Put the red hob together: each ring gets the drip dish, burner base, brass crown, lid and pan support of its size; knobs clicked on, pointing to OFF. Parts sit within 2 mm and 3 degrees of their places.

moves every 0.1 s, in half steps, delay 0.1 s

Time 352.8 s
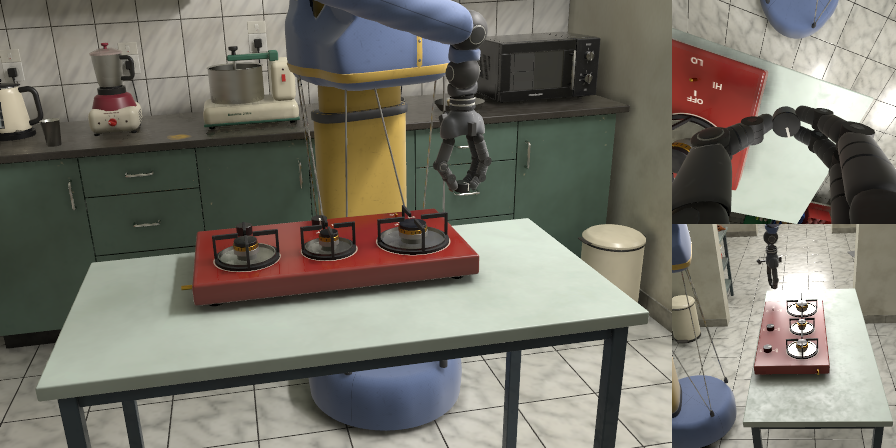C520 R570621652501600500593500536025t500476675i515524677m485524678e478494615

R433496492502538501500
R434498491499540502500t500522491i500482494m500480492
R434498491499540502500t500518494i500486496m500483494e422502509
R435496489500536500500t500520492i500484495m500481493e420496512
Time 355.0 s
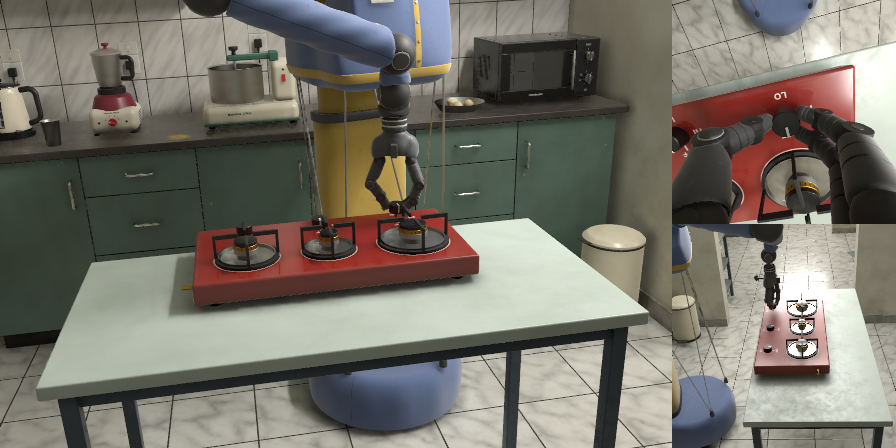C520 R532630646500600500599500488026t500475676i515524678m485524678e437500622

R499502502499502497500
hold
R501502503
R501504503
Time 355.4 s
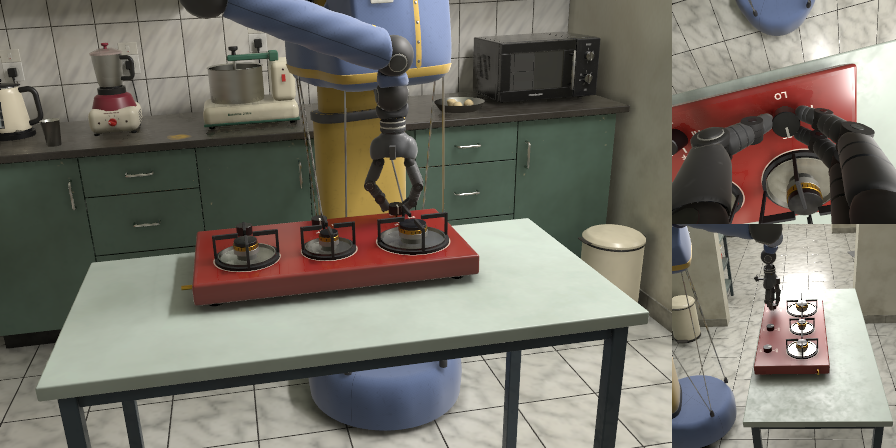C520 R531631646501600499599499487026t500475676i515524678m485524678e435501623

R501504503
R501504503
R501504503
R501506503
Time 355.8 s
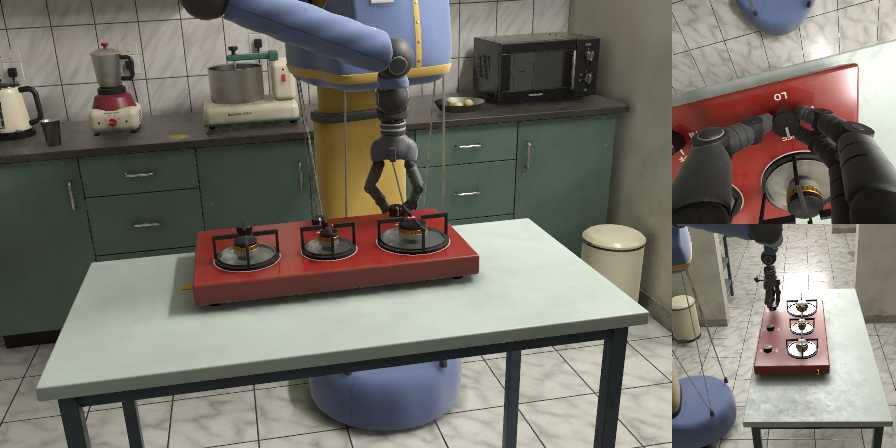C520 R531633646501600499599499487026t500475676i515524678m485524678e436502623

R501504503
R502504501
R502502501
R501502503
